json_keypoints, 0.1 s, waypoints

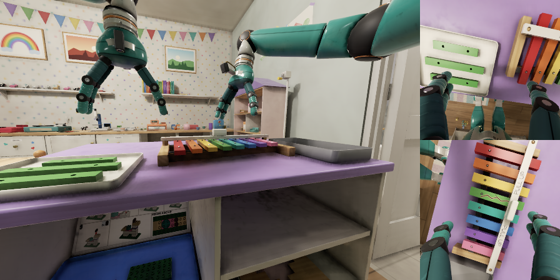R 564 -282 911, -9 25 -97, 97 22 -3, 126, tips 0 -75 146, 12 74 147, -12 74 147. L 529 13 913, 0 0 -100, 0 -100 0, 126, tips 0 75 145, 12 -74 147, -12 -74 147. Camera 171 -35 883, 92 -38 -13, -38 -93 0
{"right": {"points": [574.1, -311.3, 1027.2, 492.5, -298.1, 913.6, 634.8, -265.5, 909.0], "thumb": [0.0, -74.9, 145.6], "index": [11.5, 73.6, 146.7], "middle": [-11.5, 73.6, 146.7]}, "left": {"points": [529.3, 13.3, 1033.4, 529.4, -59.7, 913.4, 529.3, 86.4, 913.5], "thumb": [0.0, 75.1, 145.4], "index": [11.5, -74.1, 146.5], "middle": [-11.5, -74.1, 146.5]}}

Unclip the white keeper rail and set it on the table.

{"right": {"points": [596.5, -278.9, 1034.0, 516.0, -266.9, 919.5, 661.6, -258.1, 911.3]}, "left": {"points": [529.3, 13.4, 1033.0, 529.4, -59.6, 913.0, 529.2, 86.5, 913.0]}}
